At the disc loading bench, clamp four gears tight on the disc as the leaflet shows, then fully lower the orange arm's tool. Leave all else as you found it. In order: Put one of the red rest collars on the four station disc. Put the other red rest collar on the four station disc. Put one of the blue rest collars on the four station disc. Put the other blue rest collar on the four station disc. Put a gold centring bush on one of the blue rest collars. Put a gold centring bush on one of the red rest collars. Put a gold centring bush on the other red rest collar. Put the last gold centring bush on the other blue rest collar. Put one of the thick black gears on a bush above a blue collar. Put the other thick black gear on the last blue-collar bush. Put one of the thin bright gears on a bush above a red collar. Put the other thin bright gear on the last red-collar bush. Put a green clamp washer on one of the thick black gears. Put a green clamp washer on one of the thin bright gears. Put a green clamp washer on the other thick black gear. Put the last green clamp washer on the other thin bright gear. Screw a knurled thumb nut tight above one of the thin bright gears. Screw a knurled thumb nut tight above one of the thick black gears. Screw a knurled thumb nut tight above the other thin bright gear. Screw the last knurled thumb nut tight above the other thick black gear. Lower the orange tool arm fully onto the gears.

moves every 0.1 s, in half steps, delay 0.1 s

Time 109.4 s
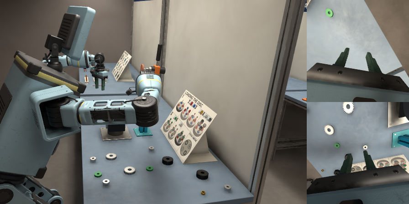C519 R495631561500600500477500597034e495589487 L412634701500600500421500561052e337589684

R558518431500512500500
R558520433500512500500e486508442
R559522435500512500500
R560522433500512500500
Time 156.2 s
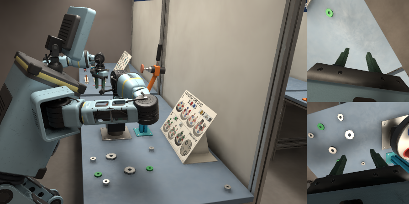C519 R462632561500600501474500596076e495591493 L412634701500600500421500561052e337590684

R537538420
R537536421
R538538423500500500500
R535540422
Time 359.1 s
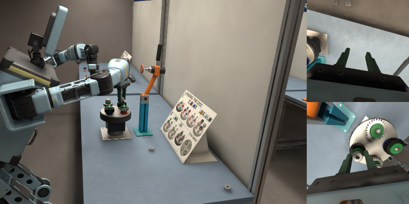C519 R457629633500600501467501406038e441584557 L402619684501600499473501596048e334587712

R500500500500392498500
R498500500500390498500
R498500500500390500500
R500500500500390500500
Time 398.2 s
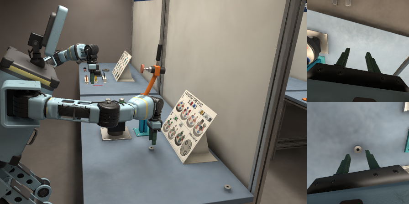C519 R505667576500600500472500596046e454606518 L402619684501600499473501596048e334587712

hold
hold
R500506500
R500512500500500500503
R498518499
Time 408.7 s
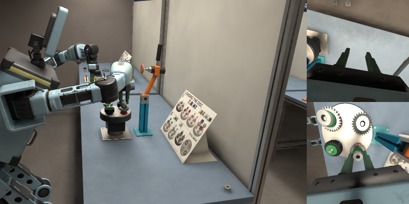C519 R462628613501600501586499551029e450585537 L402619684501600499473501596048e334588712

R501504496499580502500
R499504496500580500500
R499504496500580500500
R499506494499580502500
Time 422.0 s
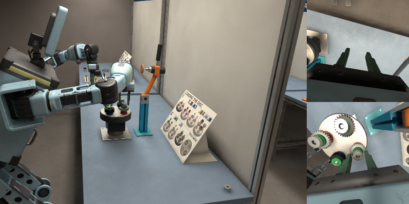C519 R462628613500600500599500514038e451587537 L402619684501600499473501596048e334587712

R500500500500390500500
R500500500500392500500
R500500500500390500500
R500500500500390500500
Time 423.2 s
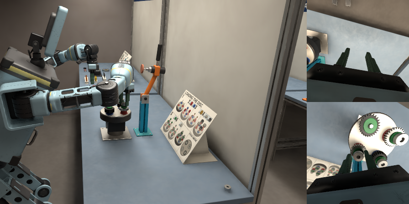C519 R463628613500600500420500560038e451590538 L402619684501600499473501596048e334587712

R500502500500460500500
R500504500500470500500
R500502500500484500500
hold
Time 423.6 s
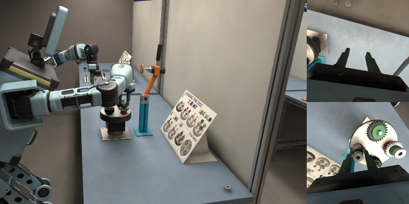C519 R462629613500600500407500536038e451590538 L402619684501600499473501596048e334587712

hold
R500500500500500500462
hold
hold
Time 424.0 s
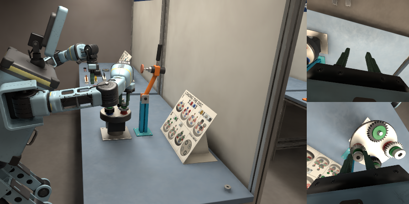C519 R462629613500600500406500535030e451590538 L402619684501600499473501596048e334587712

hold
R500500500500504500500
R500500500500520500500
R500500500500540500500e500492498
R500500500500562500500
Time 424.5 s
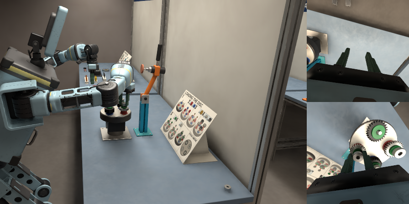C519 R462629613500600500409500541029e451590538 L402619684501600499473501596048e334587712

R502500500500582500500
R502500500500594500500
R502500500500600500500
R502500500500604500500
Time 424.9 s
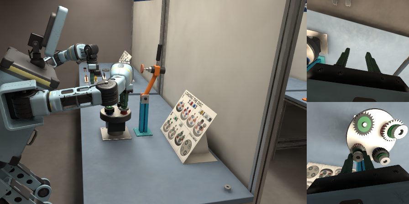C519 R462629613500600500445500583029e451589538 L402619684501600499473501596048e334587712

R503500497500606500500
R503500497500604500500
R503500497500604500500
R503500497500606500500
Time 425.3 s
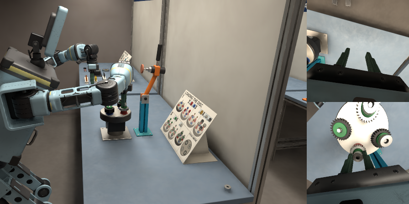C519 R462629613500600500519500598029e451589538 L402619684501600499473501596048e334587712

R503500497500604500500e499490496
R503500495500604500500
R503500495500604500500
R503500493500604500500
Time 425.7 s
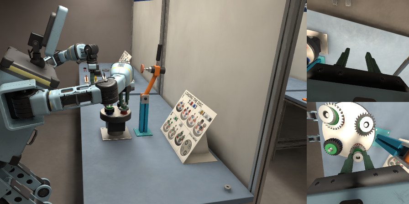C519 R462629613500600500582500557029e451587538 L402619684501600499473501596048e334587712

R501500494500606500500
R501498494498606500500
R500498492498604500500
R498498492498604500500
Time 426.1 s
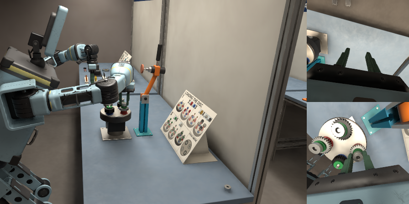C519 R463629613500600501598500482029e451587538 L402619684501600499473501596048e334587712

R498498492498604500500
R498498492499604502500e499488496
R497498495499604502500
R497498495499604502500
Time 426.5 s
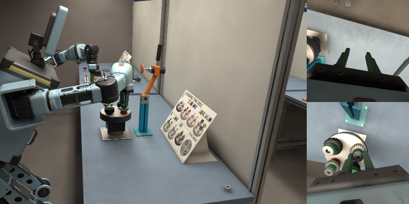C519 R463629613500600501558500419029e451585537 L402619685501600499473501596048e334587712

R497498495500604502500
R497496497500604500500
R495496497500604500500
R495498497500604502500
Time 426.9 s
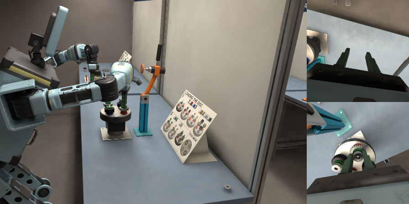C519 R463629613500600500484500401029e450584537 L402619684501600499473501596048e334587712

R496498499500602502500
R496498499500596500500
R496498499500588500500
R498498500500568500500e496486501
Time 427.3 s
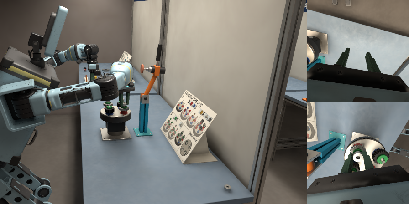C519 R463629613500600500421500439029e450583537 L402619684501600499473501596048e334587712

R498498500500546502500
R498498500500524500500
R498498500500508500500
hold
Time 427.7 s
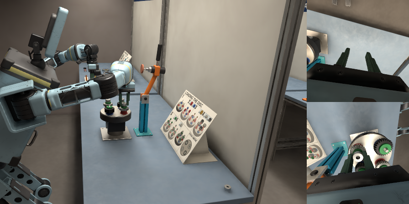C519 R463629613500600500404500472029e450581537 L402619684501600500473501596048e334588712

hold
R498498500500500500514
R498498500500500500509
R500498500
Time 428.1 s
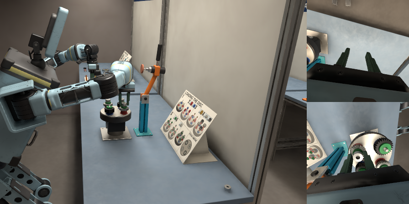C519 R462629613500600500404500473039e450581537 L402619684501600499473501596048e334588712

hold
R500500500500496500500
R500500500500478500500
R500500500500458500500
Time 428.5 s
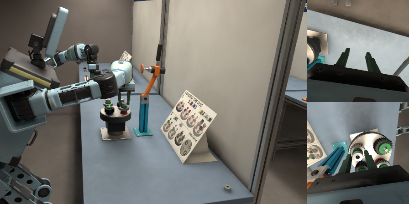C519 R462629613500600500404500472038e450581537 L402619684501600499473501596048e334588712

R500500500500434500500
R500500500500414500500
R502500500500402500500
R502500500500394500500
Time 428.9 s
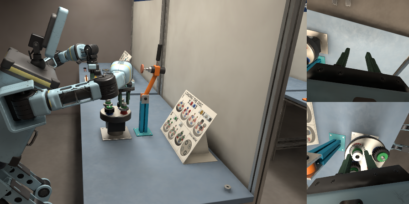C519 R462629613500600500427500432038e450582537 L402619684501600499473501596048e334588712

R500502498500392500500
R500502500500390500500
R500502500500390500500
R500500500500392500500
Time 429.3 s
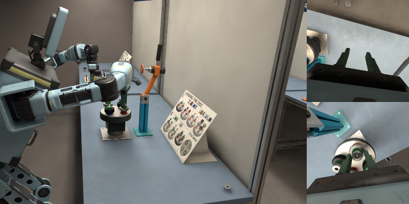C519 R462629612500600500498500400038e450584537 L402619684501600499473501596048e334588712

R500500500500390500500
R500500500500390498500
R500500500500390500500
R500500500500392500500
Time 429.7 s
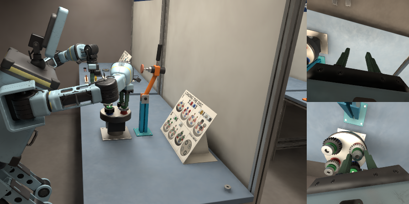C519 R463629612500600500572500430038e451586537 L402619684501600499473501596048e334588712

R500500500500392500500
R500500500500392500500
R500500500500392500500e500498500
R500500500500390500500
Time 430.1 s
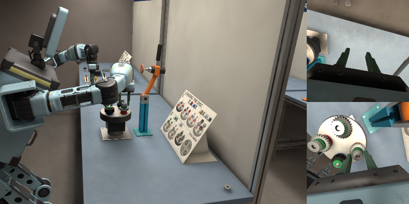C519 R463629612500600500600500504038e451587537 L402619684501600499473501596048e334588712

R500498500500390500500
R500500500500390500500
R500500500500392500500
R500500500500390500500
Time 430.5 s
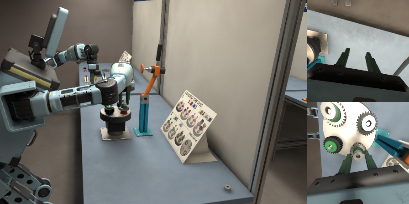C519 R463629613500600500565500576038e451588537 L402619684501600499473501596048e334588712

R502500500500390500500
R500502500500392500500
R500500500500392500500
R500500500500392500500
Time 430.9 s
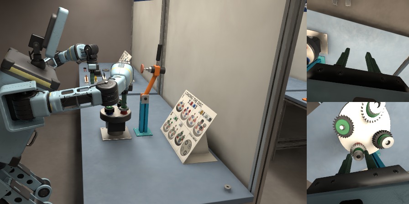C519 R463629613500600500490500599038e451589538 L402619684501600499473501596048e334588712

R500500500500398500500
R500500500500408500500
R500500500500428500500
R500500502500446500500
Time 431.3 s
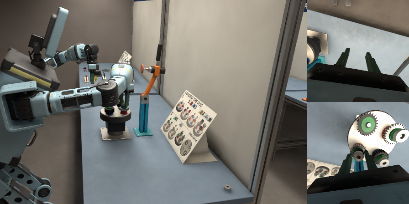C519 R463629613500600500425500566038e451590538 L402619684501600499473501596048e334588712

R500502502500460500500
R500502500500468500500e500494498
R500502500500482500500
hold
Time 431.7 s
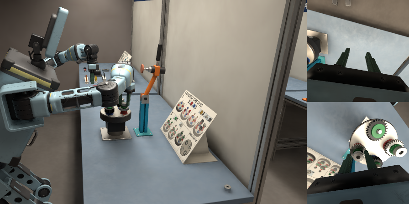C519 R463629613500600500407499537038e451590538 L402619684501600499473501596048e334588712

hold
R500500500500500498462
hold
hold
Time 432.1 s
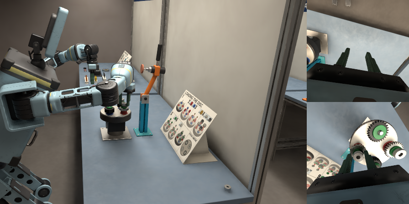C519 R463629613500600500406500535030e451589538 L402619684501600499473501596048e334588712

hold
R501500498500506500500
R501500498500522500500
R501500498500540500500
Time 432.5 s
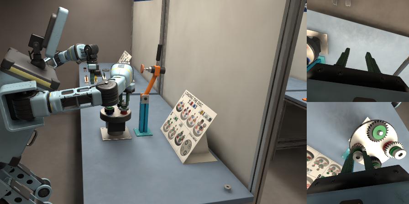C519 R462629613500600500407500536029e451589538 L402619684501600499473501596048e334588712

R501498498500562500500
R501498498500582500500
R501498498500596500500
R501498498500602500500
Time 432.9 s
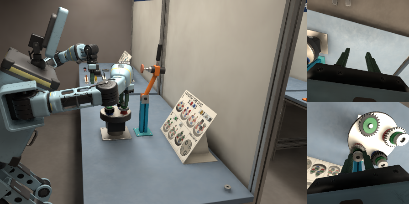C519 R462629613500600500430500572029e451589538 L402619684501600499473501596048e334588712

R501498498500606500500
R501498498500606500500
R501498498500606500500
R501498498500606500500
